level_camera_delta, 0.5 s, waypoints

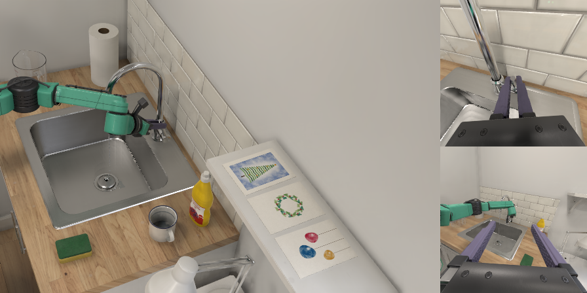R -473 982 813, 64 7 77, 77 -4 -63, 80. L -44 1219 1322, 58 51 64, 76 -5 -65, 11. Camera 2261, 9 70 71, 99 -13 0

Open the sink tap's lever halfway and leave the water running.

R499500500500500500500 L495502499496498498497
